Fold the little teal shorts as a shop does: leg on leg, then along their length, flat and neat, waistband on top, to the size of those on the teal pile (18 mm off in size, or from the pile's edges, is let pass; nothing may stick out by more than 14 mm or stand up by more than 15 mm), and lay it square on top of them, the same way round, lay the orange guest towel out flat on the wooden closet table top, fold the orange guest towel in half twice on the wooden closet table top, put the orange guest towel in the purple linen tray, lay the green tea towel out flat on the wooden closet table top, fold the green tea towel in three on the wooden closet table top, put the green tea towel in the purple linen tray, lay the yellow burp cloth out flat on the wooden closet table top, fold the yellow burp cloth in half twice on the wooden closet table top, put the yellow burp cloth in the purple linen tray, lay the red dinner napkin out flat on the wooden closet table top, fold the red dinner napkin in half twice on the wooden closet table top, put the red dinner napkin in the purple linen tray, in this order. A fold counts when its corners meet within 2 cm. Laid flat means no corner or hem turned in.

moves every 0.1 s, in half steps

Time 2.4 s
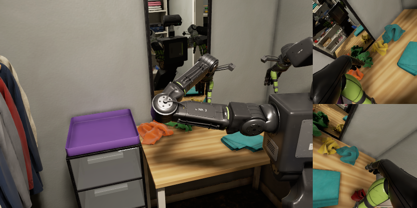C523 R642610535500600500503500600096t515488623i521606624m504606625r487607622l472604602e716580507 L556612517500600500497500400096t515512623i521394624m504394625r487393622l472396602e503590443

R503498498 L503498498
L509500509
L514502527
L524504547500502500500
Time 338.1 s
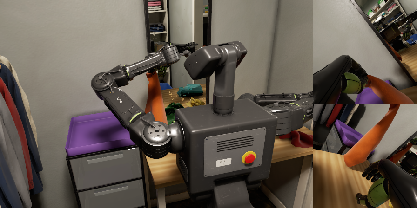C523 R561650514470594516417466544044t515518624i521576625m504576625r487577622l473579610e669610478 L494580535475585547539553425000t515448619i516437627m504453622r487451622l472449609e446574469

hold
hold
hold
hold
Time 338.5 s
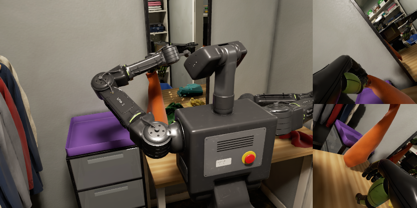C523 R561650514470594516417466544044t515518624i521576625m504576625r487577622l473579610e669610478 L494580535475585547539553425000t515448619i516437627m504453622r487451622l472449609e446574469

hold
hold
hold
hold
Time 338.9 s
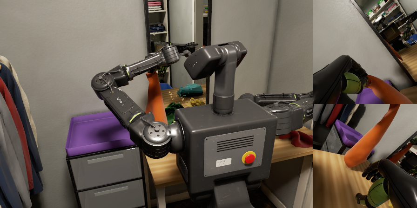C523 R561650514470594516417466544044t515518624i521576625m504576625r487577622l473579610e669610478 L494580535475585547539553425000t515448619i516437627m504453622r487451622l472449609e446574469

hold
hold
hold
hold
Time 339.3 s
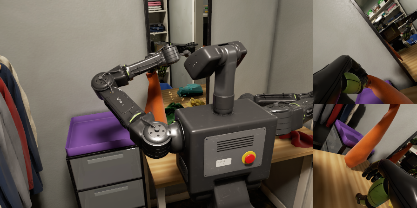C523 R561650514470594516417466544044t515518624i521576625m504576625r487577622l473579610e669610478 L494580535475585547539553425000t515448619i516437627m504453622r487451622l472449609e446574469

hold
hold
hold
hold
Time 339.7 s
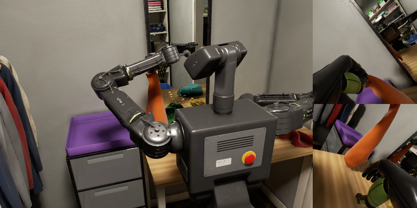C523 R561650514470594516417466544044t515518624i521576625m504576625r487577622l473579610e669610478 L494580535475585547539553425000t515448619i516437627m504453622r487451622l472449609e446574469

hold
hold
hold
hold
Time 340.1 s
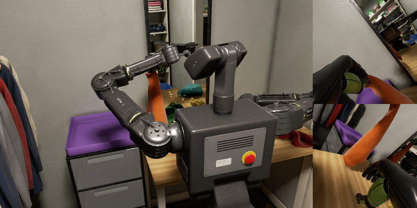C523 R561650514470594516417466544044t515518624i521576625m504576625r487577622l473579610e669610478 L494580535475585547539553425000t515448619i516437627m504453622r487451622l472449609e446574469

hold
hold
hold
hold
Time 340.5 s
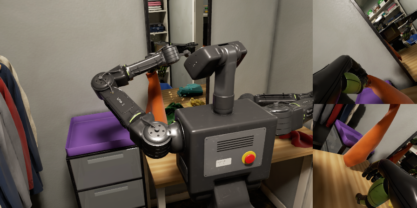C523 R561650514470594516417466544044t515518624i521576625m504576625r487577622l473579610e669610478 L494580535475585547539553425000t515448619i516437627m504453622r487451622l472449609e446574469

hold
hold
hold
hold
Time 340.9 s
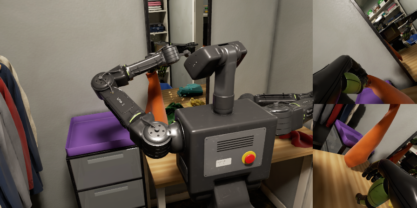C523 R561650514470594516417466544044t515518624i521576625m504576625r487577622l473579610e669610478 L494580535475585547539553425000t515448619i516437627m504453622r487451622l472449609e446574469

hold
hold
hold
hold
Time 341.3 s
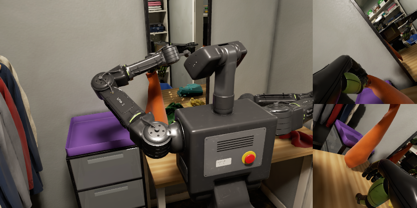C523 R561650514470594516417466544044t515518624i521576625m504576625r487577622l473579610e669610478 L494580535475585547539553425000t515448619i516437627m504453622r487451622l472449609e446574469

hold
hold
hold
hold
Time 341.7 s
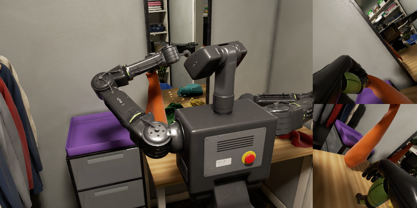C523 R561650514470594516417466544044t515518624i521576625m504576625r487577622l473579610e669610478 L494580535475585547539553425000t515448619i516437627m504453622r487451622l472449609e446574469

hold
hold
hold
hold
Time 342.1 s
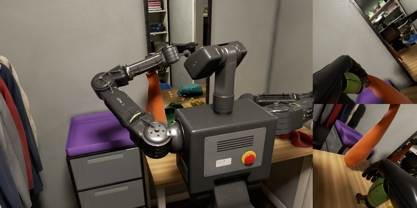C523 R561650514470594516417466544044t515518624i521576625m504576625r487577622l473579610e669610478 L494580535475585547539553425000t515448619i516437627m504453622r487451622l472449609e446574469

hold
R515492511499498498500 L497492500500506497500
R534484527499496496500 L494486502500514497500
R555478544499496496500 L491480504500524500500
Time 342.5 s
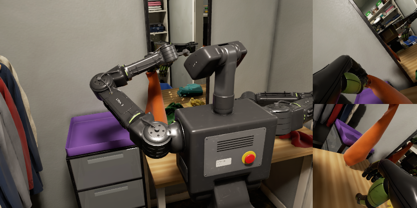C523 R564649517471594515416467543044t515518624i521576625m504576625r487577622l473579610e671608476 L494578535478585548536553423000t515448620i516437627m504453622r487451622l472449609e444575467

R567474555496494495500 L489476505500532500500
R566474560496492495500 L486474508500534500500
R558478559498492494500 L484478509500534500500
R548482559498492494500 L484484509502534499500
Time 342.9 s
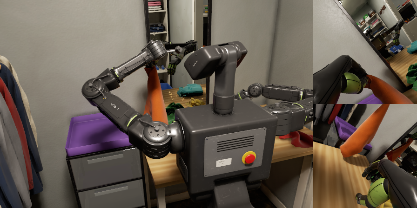C523 R578644530474596512413471539044t515517624i521576625m504576625r487577622l473579610e673606472 L492574538489585551516553416000t515448620i516437627m504453622r487451622l472449609e437579462

R538488559498492494500 L484490509502534499500
R529494563499492496500 L481494509500532500500e472520476
R525498568500490497500 L480496510500530500500
R522500571500488500500 L477498512499528498500
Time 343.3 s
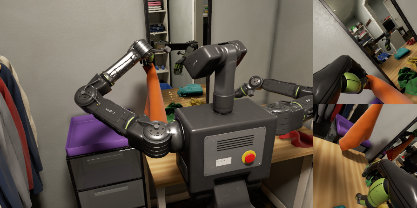C523 R586643544476597509409474534044t515517624i521576625m504576625r487577622l473579610e669606478 L489573540502585552496553415000t515448620i516437627m504453622r487451622l472449609e431583457

R521506569500488500500 L475502511497528500500
R517506564502490499500 L475500511497528500500
R515504554502490499500 L476500508500528500500
R511502539502490499500 L481502504500530500500
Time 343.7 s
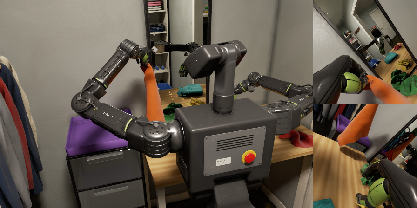C523 R590645559475597506407474525044t515517624i521576625m504576625r487577622l473579610e661609489 L484574543514586549476551417000t515448620i516437627m504453622r487451622l472449609e428589454

R506502525502490499500 L486502501497528500500
R503500510500494500500 L494506499497522500500
R501498502500498500500 L502512496498518501500
L506522495497516502500
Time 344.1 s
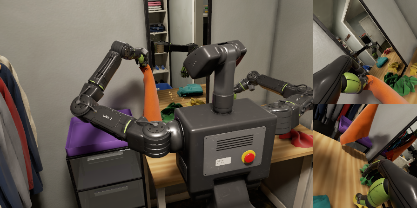C523 R591645562474597505406474521044t515517624i521576625m504576625r487577622l473579610e660609491 L483576544521587545463549421000t516448620i516437627m504453622r487451622l472449609e428591455

L510528493497516502500
L519536489494518502500
L527542486494518502500
L540550483494518505500e500516503
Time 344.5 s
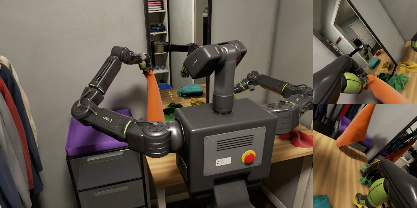C523 R591645562475597505406474521044t515517624i521576625m504576625r487577622l473579610e660609491 L487583542524589539453546425000t516448620i516437627m504453622r487451622l472449609e428595455

L549558479494518505500
L556564471495518504500
L558570467495518504500
L558570467495518504500
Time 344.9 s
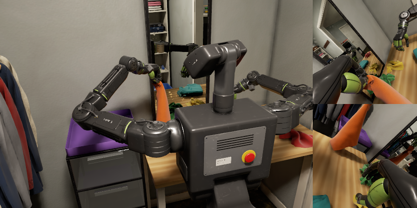C523 R591645562475597505406474521044t515517624i521576625m504576625r487577622l473579610e660609491 L499598536526591532441541430000t516448620i516437627m504453622r487451622l472449609e427600456

L559570469494520505500
L558564470494518505500
L553560471495516504500
L552556472496516505500m500502499e511516515
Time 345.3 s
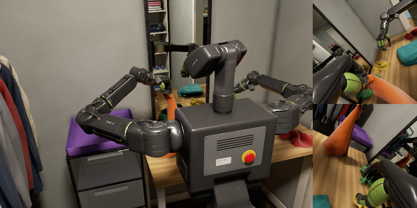C523 R591645562475597505406474521044t515517624i521576625m504576625r487577622l473579610e660609491 L511612530526593524431536437000t516448620i516437627m504454622r487451622l472449609e429606458

L553556474496518505500e513514518
Re498494504 L553558474496516505500
L554560473496516505500i504528489r500501500
L556558471496516505500
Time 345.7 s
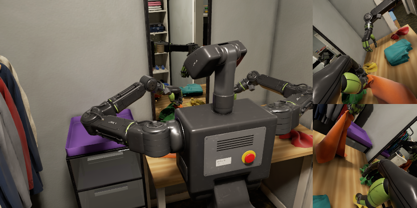C523 R591645562475597506406474521044t515517624i521576625m504576625r487577622l473579610e660608491 L523625525525595519423531445000t516448620i517437627m504454621r487451622l472449609e432610462

L558560470496516505500
L558560470496516505500t501480488
L558562470496516505500
L558560470496514505500
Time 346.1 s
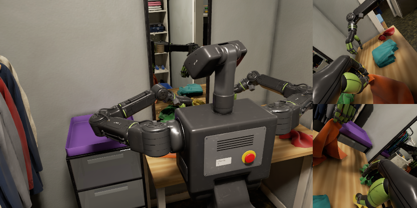C523 R591645562475597505406474521044t515517624i521576625m504576625r487577622l473579610e660608491 L536639519523596513415526454000t519448620i520437628m504455621r487452622l472449609e438616468

L558558470496514505500
L556558471498514507500
L556560471498516507500e540522528
L555560470498516507500
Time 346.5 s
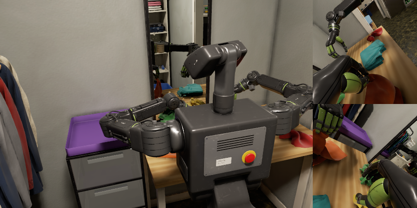C523 R591645562475597505406474521044t515517624i521576625m504576625r487577622l473579610e660608491 L550654512519598508409520464000t519448620i520436628m504455621r487452622l472449609e449622476

L552558472499514506500
L553558471498512504500
L553558471498512504500
L554560473499512506500
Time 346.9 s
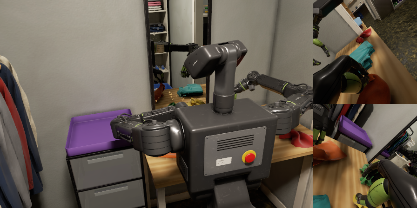C523 R591645562475597505406474521044t515517624i521576625m504576625r487577622l473579610e660608491 L560665507516599505406517471000t519448620i520436628m504455621r487452622l472449609e456628479

L556562474499512506500
L553562474499512506500
L548556475499510506500
L546548474499508506500
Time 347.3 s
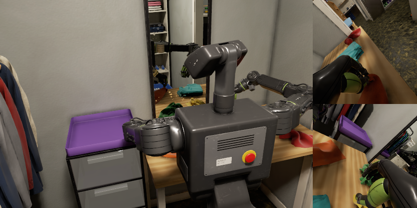C523 R591645562475597505406474521044t515517624i521576625m504576625r487577622l473579610e660608491 L571679502511599502403512479000t519448620i520436628m504455621r487452622l472449609e468634482

L541542475500508503500
L538534477501508502500e540514508
L533528481501508502500
L527520486500506503500
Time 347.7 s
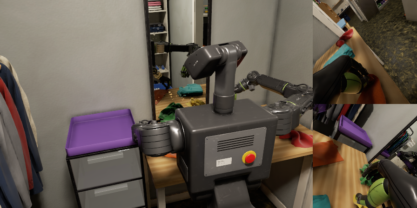C523 R591645562475597505406474521044t515517624i521576625m504576625r487577622l473579610e660609491 L580687498509600502402509485000t519448620i520436628m504455621r487452622l472449609e477638483

L516514488
L507508492500502500500
hold
hold
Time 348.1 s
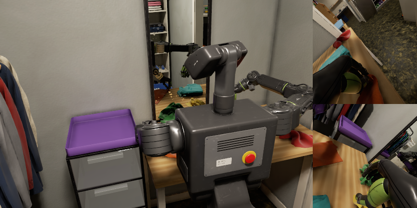C523 R591645562475597506406474521044t515517624i521576625m504576625r487577622l473579610e660609491 L582689497508600501401509487000t519448620i520436628m504455621r487452622l472449609e479639483

hold
R479506495502494496500
R457516492506488491500
R432526488508480487500 L498502497
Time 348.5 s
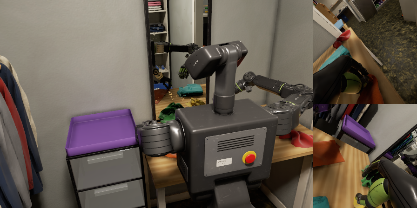C523 R585648561478597506404478515044t515517624i521576625m504576625r487577622l473579610e658609493 L583689497508600501401509487000t519448620i520436628m504455621r487452622l472449609e480639483

R418532483511474485500
R413538482513472483500e452502540
R415540483513474483500e450500539
R419540485513474483500e444504539
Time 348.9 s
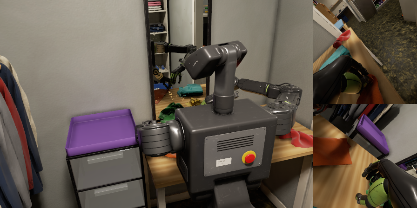C523 R567657558489599511401490493044t515517624i521576625m504576625r487577622l473579610e648610501 L582689497509600501401509487000t519447619i520436628m504455621r487452622l472449609e480639483

R421542483513472483500t500501500l500499500e440508536
R425538485511472485500t500505500i499498500m500498500
R429538488508470487500t500500501i499500500m499500500r500498500l500498500
R432534488504470492500t500505500i500497500m500498500
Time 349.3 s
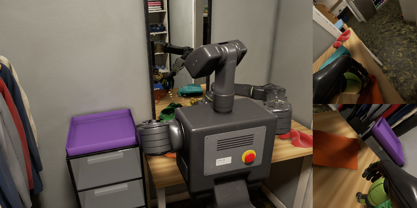C523 R552666556496599516404501471041t515519624i521575625m504576625r487576622l473578610e634612509 L582689497509600501401509487000t519448619i520436628m504455621r487452622l472449609e480638483

R436534487501468494500t499500500m500498500r500497500l500498500
R439534488501468494500t500505499
R442536488501468494500t500501500i500498500m500498500r500498500l500498500
R443538487501468494500t500504500e422514515
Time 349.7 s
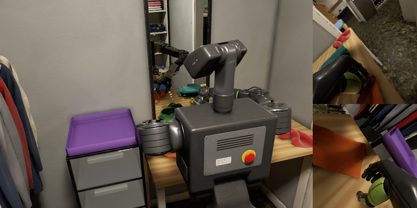C523 R539674554496599515414505449035t515523624i521572625m504573625r487573622l473576610e618616513 L582689497508600501401509487000t519448619i520436628m504455621r487452622l472449609e480638483

R448538486501470494500t500499500m500498500r500499500l500498500
R460530490501476494500t500503500i500498500
R472520493500482497500t500498500i500499500
R486512495500490500500
